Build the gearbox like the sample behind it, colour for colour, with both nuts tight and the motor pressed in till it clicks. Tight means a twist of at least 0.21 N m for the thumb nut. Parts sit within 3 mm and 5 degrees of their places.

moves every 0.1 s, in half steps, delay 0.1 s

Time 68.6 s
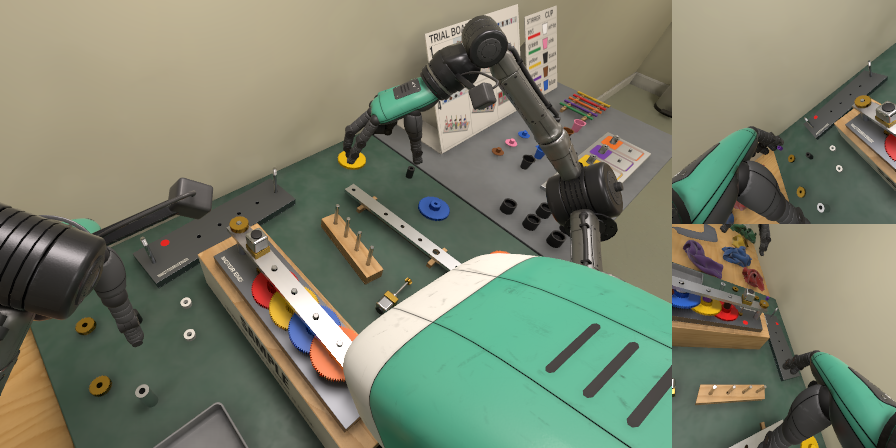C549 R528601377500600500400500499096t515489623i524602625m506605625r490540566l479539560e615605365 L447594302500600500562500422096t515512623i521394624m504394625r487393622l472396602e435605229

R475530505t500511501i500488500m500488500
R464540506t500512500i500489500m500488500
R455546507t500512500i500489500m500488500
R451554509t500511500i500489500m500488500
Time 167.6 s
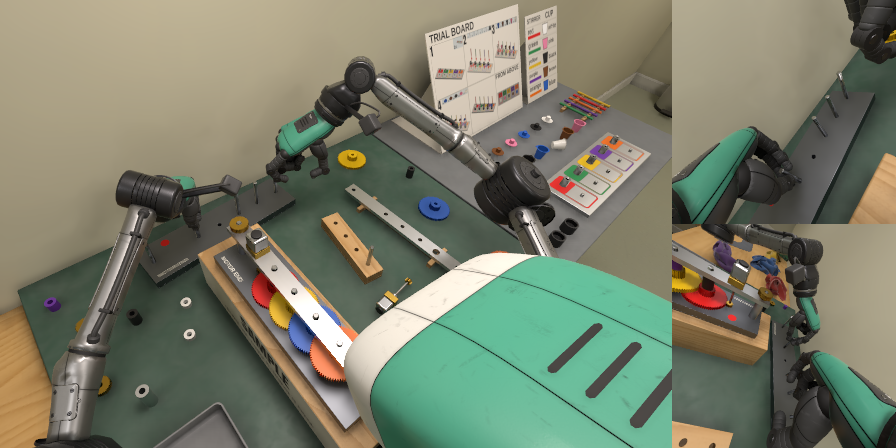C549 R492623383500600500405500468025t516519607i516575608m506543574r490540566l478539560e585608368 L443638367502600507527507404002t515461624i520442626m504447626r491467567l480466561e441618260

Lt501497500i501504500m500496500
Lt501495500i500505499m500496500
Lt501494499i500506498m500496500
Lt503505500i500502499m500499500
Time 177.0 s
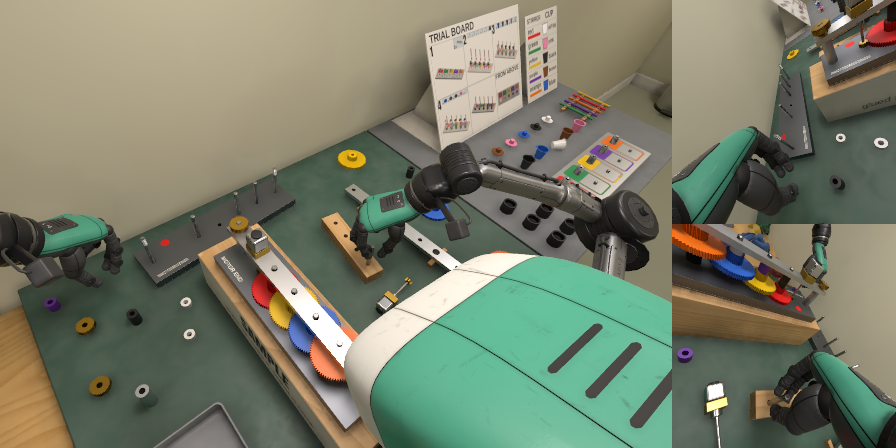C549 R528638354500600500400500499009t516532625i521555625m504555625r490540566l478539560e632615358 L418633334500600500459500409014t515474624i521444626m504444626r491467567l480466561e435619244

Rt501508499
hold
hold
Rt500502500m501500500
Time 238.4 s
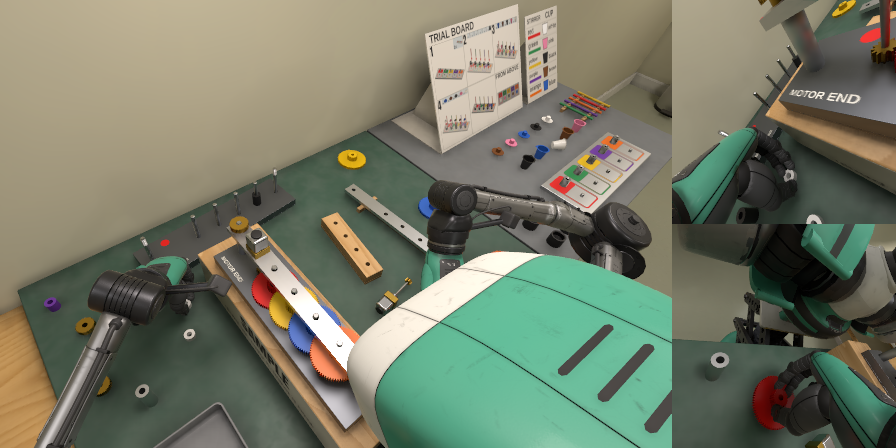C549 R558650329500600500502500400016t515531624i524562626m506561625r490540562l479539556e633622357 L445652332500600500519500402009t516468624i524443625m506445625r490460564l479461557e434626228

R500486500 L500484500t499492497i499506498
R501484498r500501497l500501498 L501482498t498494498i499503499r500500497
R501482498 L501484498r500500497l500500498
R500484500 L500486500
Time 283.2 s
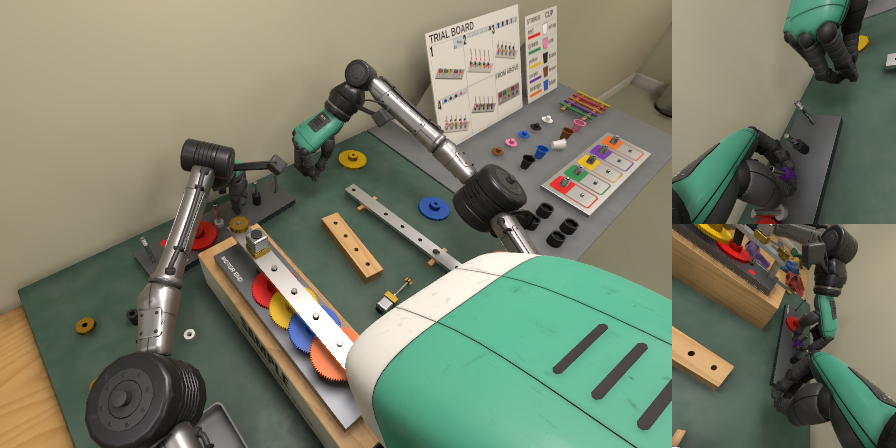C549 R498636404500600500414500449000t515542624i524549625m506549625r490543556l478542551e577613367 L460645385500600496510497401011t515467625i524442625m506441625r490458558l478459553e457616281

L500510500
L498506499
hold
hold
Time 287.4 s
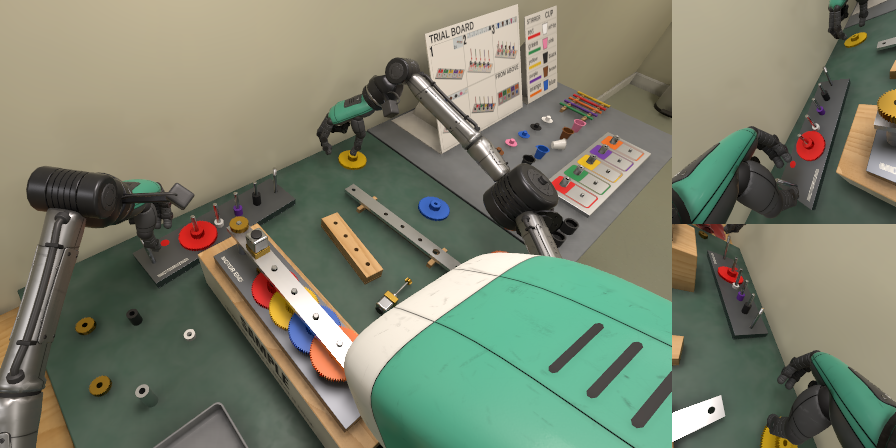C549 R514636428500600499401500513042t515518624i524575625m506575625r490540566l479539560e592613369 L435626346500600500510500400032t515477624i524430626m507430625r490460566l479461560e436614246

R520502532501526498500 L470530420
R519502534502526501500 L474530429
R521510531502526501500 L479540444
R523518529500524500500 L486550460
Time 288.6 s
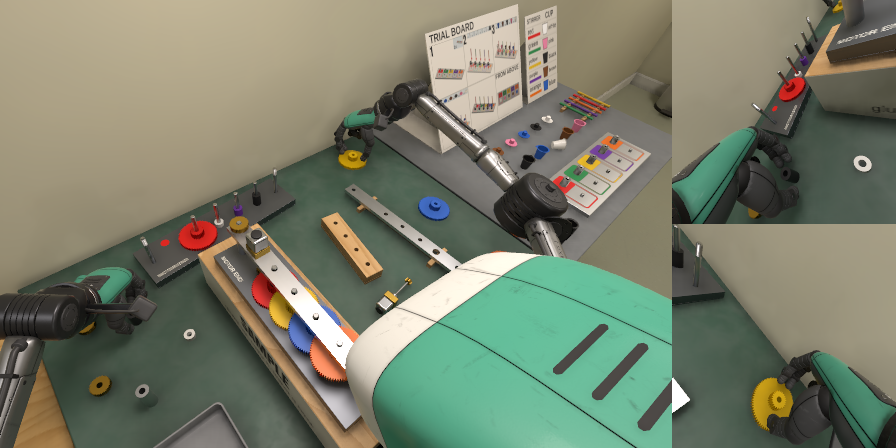C549 R523650441500600500413500549042t515518624i524575625m506575625r490540566l479539560e599618369 L426650324500600500510500400032t515477624i524430626m507430625r490460566l479461560e434623219

hold
Rt500501500
L500500500
hold
Rt500503500i500498500m500498500 Lt500498500i500503500m500503500
Rt500505500i500496500m500495500 Lt500496500i500506500m500505500
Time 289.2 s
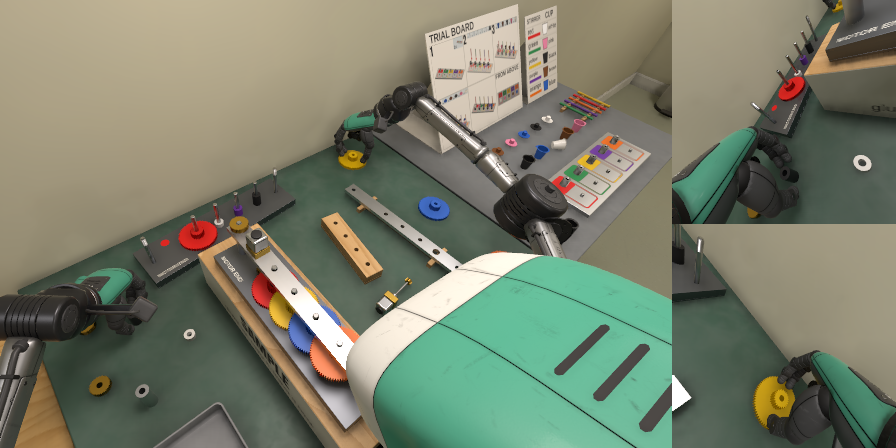C549 R523651441500600500413500549042t515518624i524575625m506575625r490540566l479539560e599618369 L426650324500600500510500400032t515477624i524430626m507430625r490460566l479461560e434623219

hold
Rt500505500i500496500m500495500 Lt500496500i500506500m500505500
Rt500505500i500496500m500496500 Lt500496500i500506500m500505500
Rt500505500i500496500m500496500 Lt500496500i500506500m500505500
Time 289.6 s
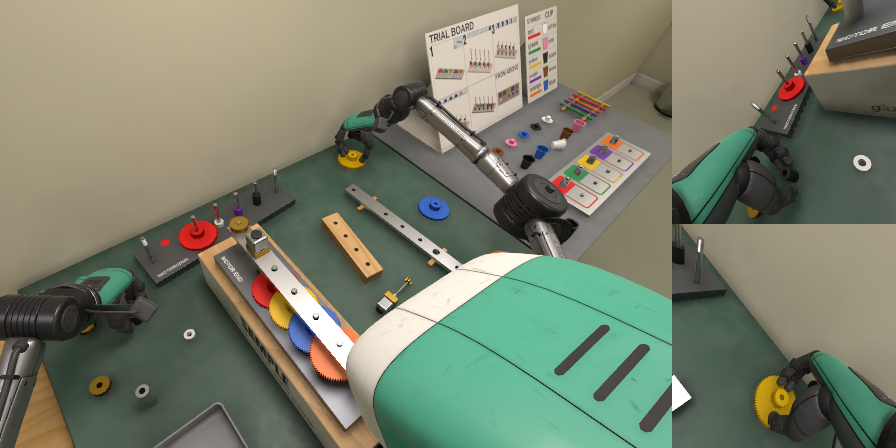C549 R523651441500600500413500549034t515521624i523571625m506570625r490540566l479539560e599618369 L426650324500600500510500400023t515473624i524436626m507435625r490460566l479461560e434623219

Rt500505500i500496500m500495500 Lt500496500i500506500m500505500
Rt500505500i500496500m500496500 Lt500496500i500506500m500505500
Rt500505500i500496500m500495500 Lt500496500i500506500m500505500
Rt500506500i500496500m500501500 Lt500501500i499501499m500505500
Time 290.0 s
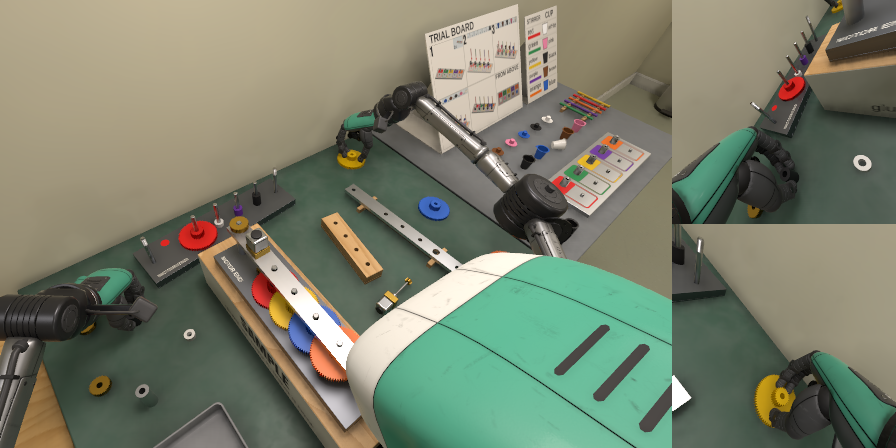C549 R523651441500600500413500549025t515526625i524566625m506566625r490540566l479539560e599618369 L426650324500600500510500400013t515469624i524442626m507441625r490460566l479461560e434623219

Rt500506500i500501500 Lt501496499i499503499m500501499
Rt500506500i500501500 Lt501491497i499504498m499502498r500500498l500500498
Rt500506500 Lt501485496i499506498m499503498r500500497l501500497
Rt500506500 Lt501487497m500504498
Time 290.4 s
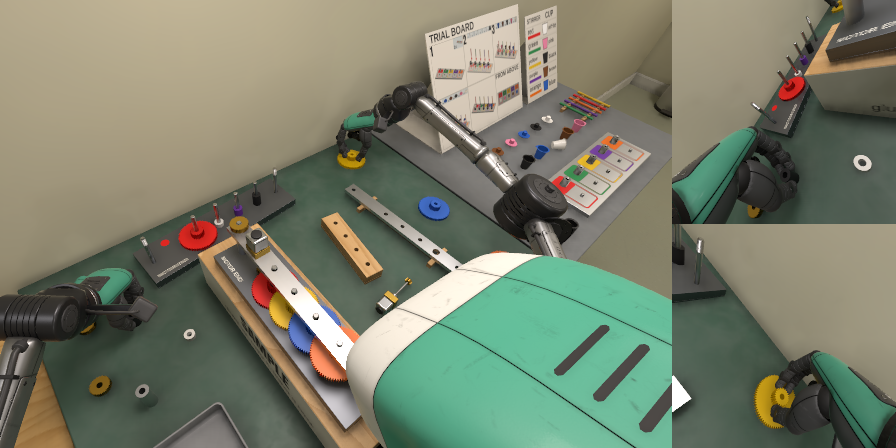C549 R523650441500600500413500549020t515531625i524565625m506567625r490540566l479539560e599618369 L426650324500600500510500400011t515469624i524444626m506443625r490460566l479461560e434623219

Rt500503499i500498500m500499500 Lt501489497i498507498m500505498r500500497l501499497
Rt501506498i499496499m500496499r500500499l500500499 Lm500506497r500500497
Rt501510496i499493498m500494498r500500497l501500497 Ll500500498
Rt501512496i499493498m500493498 Lr500500497l500500498
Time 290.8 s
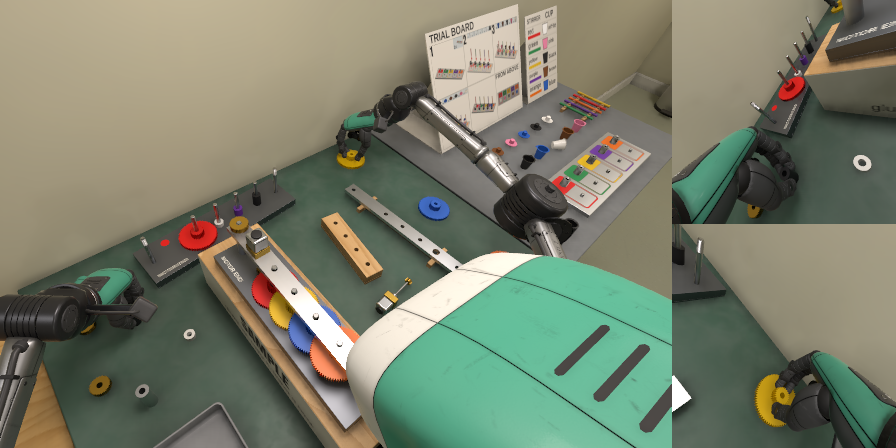C549 R523650441500600500413500549017t515534625i524565626m506566626r490540565l479539559e599618369 L426650324500600500510500400009t515467624i524444626m506443625r490460561l479460555e434623219

Rr500500497
Rr500500497l501500497 Lm500505498r500499497l500499498
R500500500 L500496500
R500494500r500500497 L502492501
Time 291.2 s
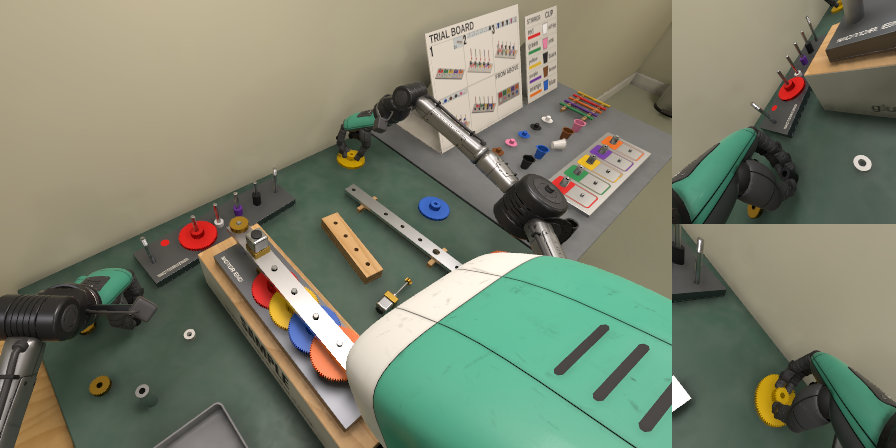C549 R523651441500600500413500549016t515534624i524565625m506566625r490540561l479539556e599618369 L426650324500600500510500400009t515467624i524444626m506443625r490459559l479460553e434623219

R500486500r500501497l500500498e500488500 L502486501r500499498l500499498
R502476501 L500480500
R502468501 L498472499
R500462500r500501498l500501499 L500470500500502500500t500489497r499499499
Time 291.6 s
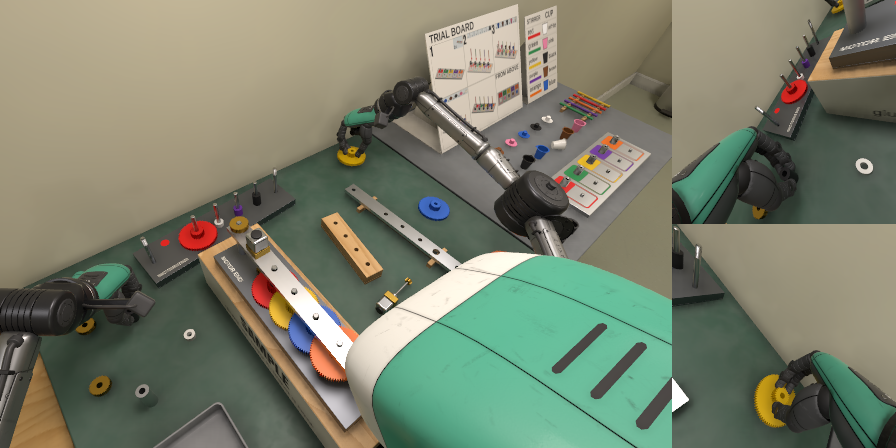C549 R523647441500600500413500549016t515534624i524565625m506565625r490541558l479539553e598616369 L426647324500600500510500400009t515467624i524444626m506443625r490458557l478459551e434623220

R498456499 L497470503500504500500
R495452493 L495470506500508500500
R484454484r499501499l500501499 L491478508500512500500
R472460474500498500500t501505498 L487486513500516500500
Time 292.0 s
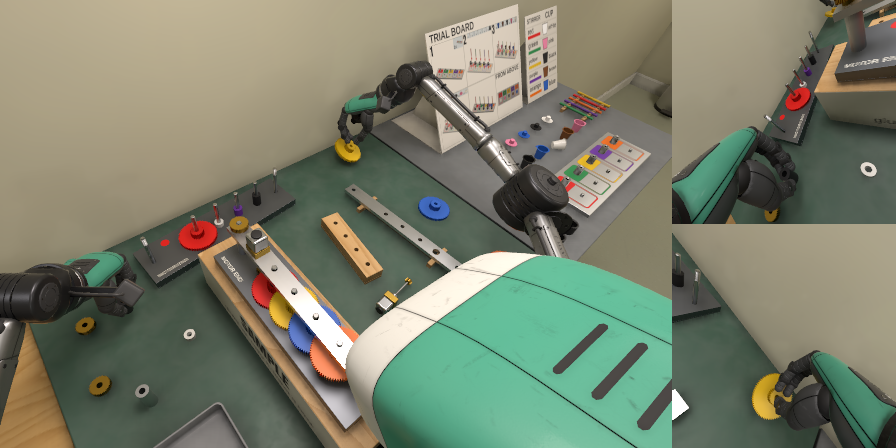C549 R521637439500600500413500549001t516544621i523559624m506560624r490542557l479540552e596612369 L425640325500600500504500400009t514467624i524445626m506443625r490458556l478459551e434621223

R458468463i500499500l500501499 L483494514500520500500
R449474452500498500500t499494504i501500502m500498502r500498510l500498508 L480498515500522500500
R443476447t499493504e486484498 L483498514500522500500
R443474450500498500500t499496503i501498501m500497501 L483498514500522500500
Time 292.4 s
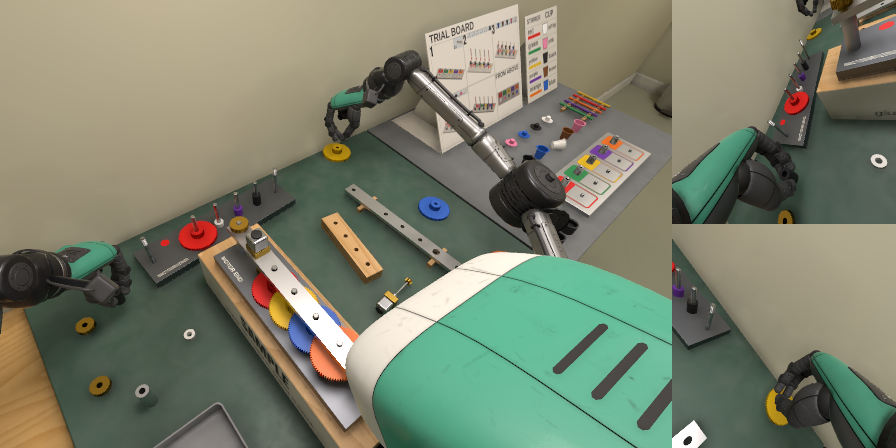C549 R512631431500600500412500548002t516543623i523559625m506559625r490541561l478539555e594611369 L421639328500600500490500400009t514467624i524445626m506443625r490458556l478459551e434621228

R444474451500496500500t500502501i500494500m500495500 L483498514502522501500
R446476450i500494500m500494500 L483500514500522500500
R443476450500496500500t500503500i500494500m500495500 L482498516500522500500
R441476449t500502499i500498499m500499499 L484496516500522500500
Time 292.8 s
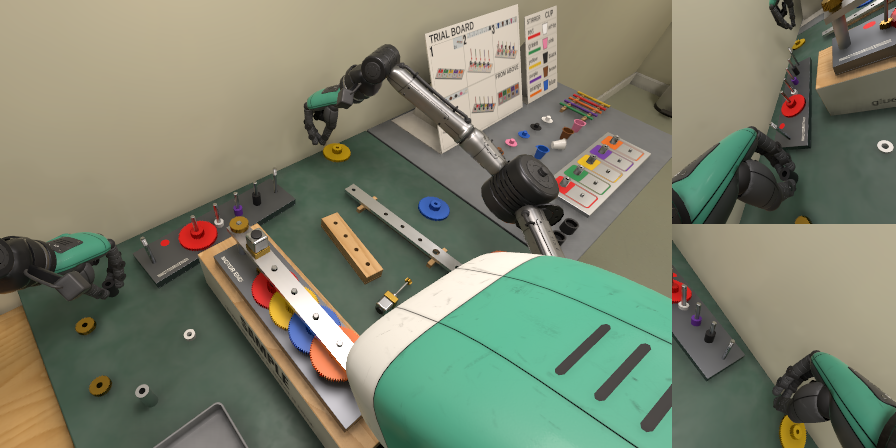C549 R498625419500600500411500545000t515542625i524553626m506553626r490540566l478539560e586607368 L417639332500600500471500404009t514467624i524445626m506443625r490458556l478459551e434621237

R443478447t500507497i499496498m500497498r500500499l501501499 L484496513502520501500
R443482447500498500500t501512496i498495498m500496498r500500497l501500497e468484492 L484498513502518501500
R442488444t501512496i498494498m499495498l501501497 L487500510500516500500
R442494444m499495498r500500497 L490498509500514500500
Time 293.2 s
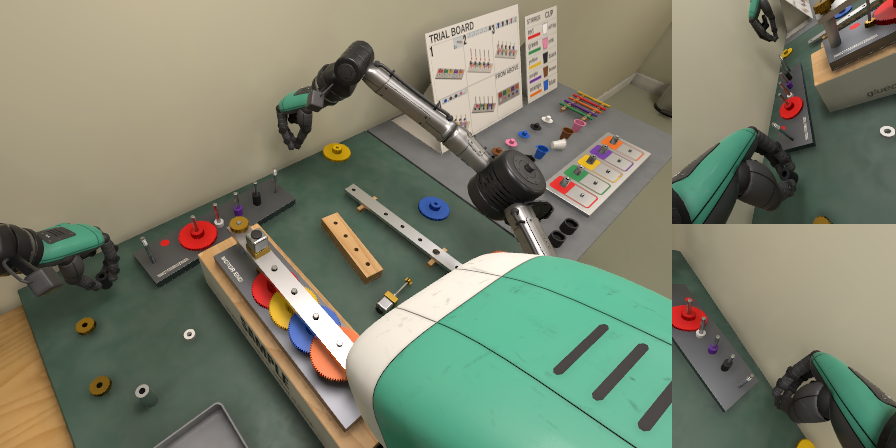C549 R485622408500600500410500544000t515545624i524552625m506552625r490540564l479539557e579604367 L413639335500600500458500409009t514467624i524445626m506443625r490458556l478459551e436620245

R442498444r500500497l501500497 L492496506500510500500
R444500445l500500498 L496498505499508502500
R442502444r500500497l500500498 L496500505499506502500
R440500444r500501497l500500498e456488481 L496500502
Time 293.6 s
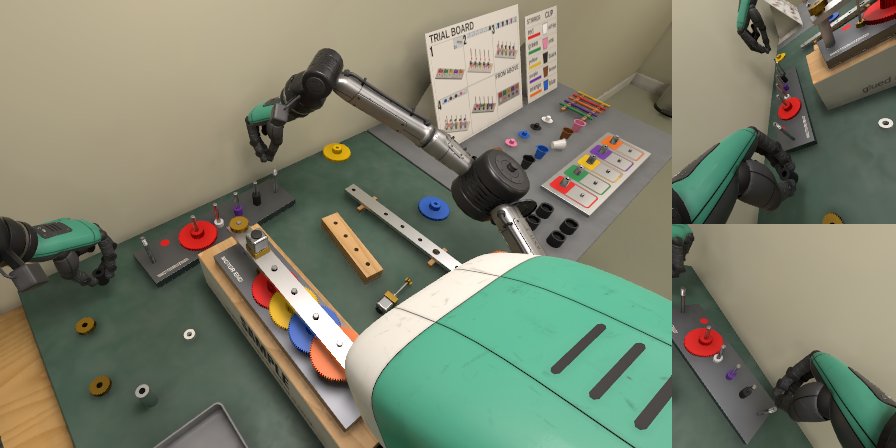C549 R474621397500600500410500544000t515545624i523552625m506552625r490540561l479539555e572603365 L412638336500600500452500412009t514467624i524445626m506443625r490458556l478459551e437618249

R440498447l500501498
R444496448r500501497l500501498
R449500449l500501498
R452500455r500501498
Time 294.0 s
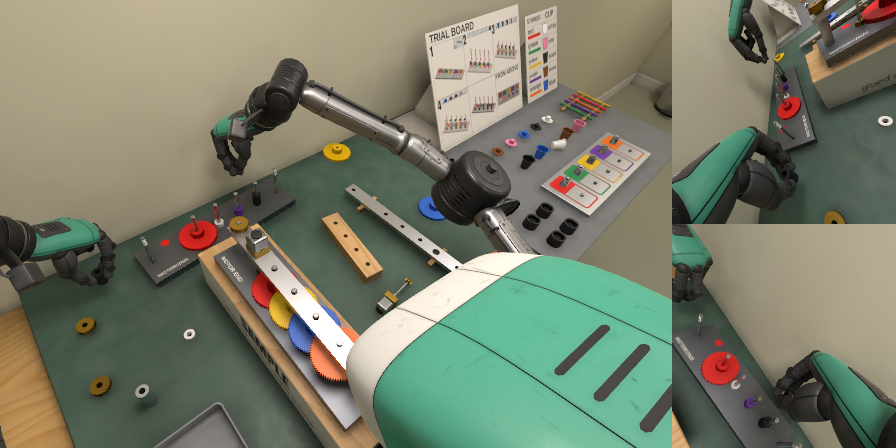C549 R459622384501600500410500544000t515545624i523552625m506552625r490541558l479541552e560601359 L412639336500600500452500413009t514467624i524445626m506443625r490458556l478459551e437618250

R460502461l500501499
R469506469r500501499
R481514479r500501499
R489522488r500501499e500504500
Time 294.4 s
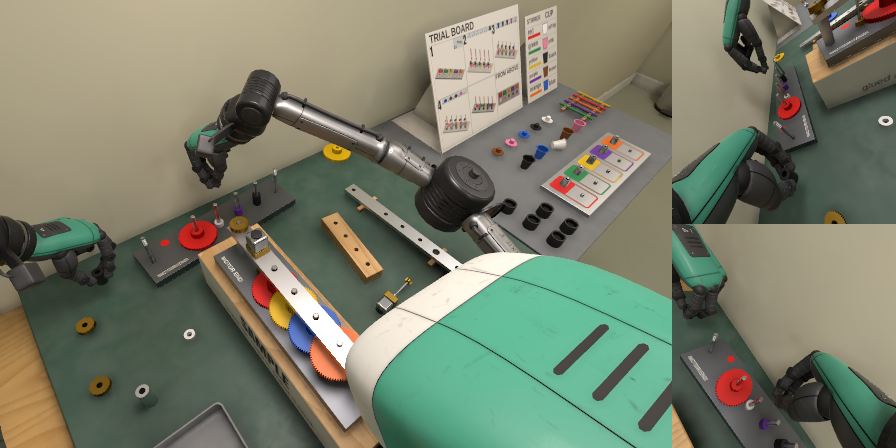C549 R452623378500600500410500544000t515545624i523552625m506552625r490542557l478541551e554601356 L412638336500600500452500412009t514467624i524445626m506443625r490458556l478459551e437618250

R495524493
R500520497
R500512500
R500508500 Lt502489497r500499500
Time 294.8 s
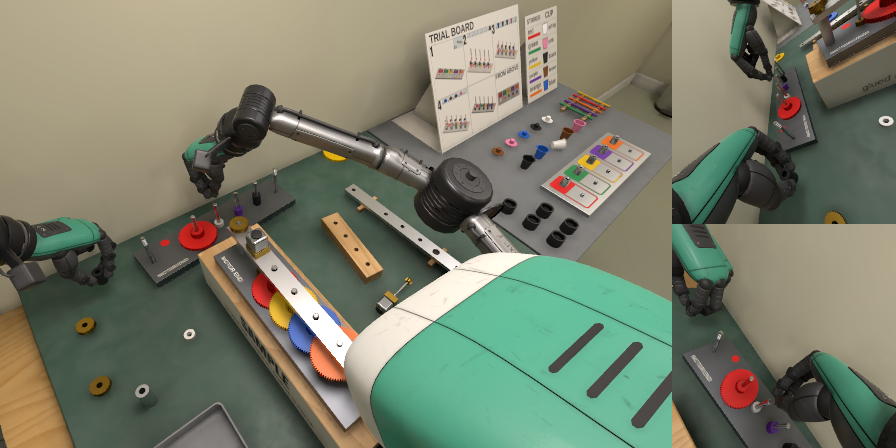C549 R451628377500600500410500544000t515545624i523552625m506552625r490543556l478542551e554602356 L412638336500600500452500412009t514467624i524445626m506443625r490458556l478459551e437618250

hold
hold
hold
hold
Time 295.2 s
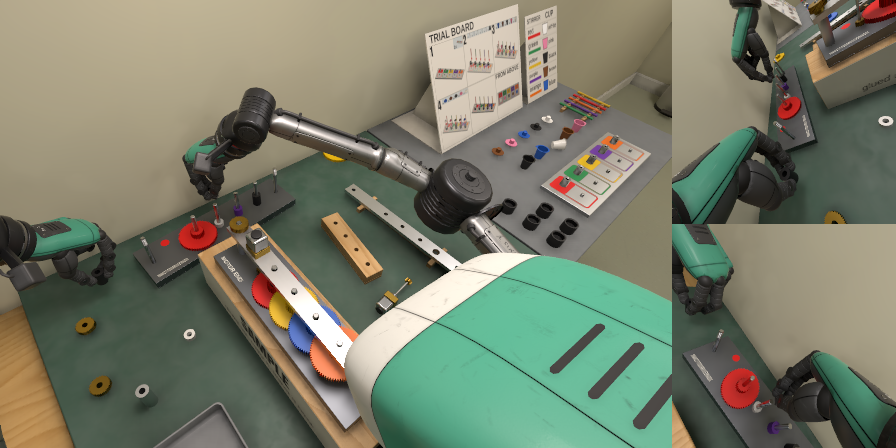C549 R451628377500600500410500544000t515545624i523552625m506552625r490543556l478542551e554603356 L412638336500600500452500412009t515467624i524445626m506443625r490457556l478459551e437618250

R503494500t501507497i499497498m500498498
R504490501t501494500i501508500m501508500r500499502l500499501
R509482502t501481501i501517501m501519501r500498507l501498506
R513478506t500475501i501517501m500517501r500498509l500498505
R521478512500502503500t499478500i500516500m500516500
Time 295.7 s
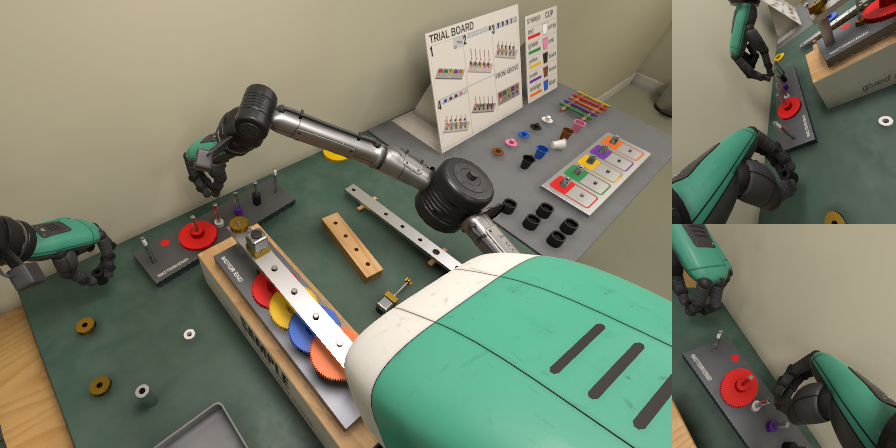C549 R452626377500600500410500544004t516540624i524559625m506559625r490541558l478540553e555602357 L412639336500600500452500412009t515467624i524445626m506443625r490457556l478459551e437618250

R529482519502504504500t499488500m500508500r500500504l500500502
R541490529502506504500
R550496539503508505500r500500501l501500502
R558500549505510507500e565506528
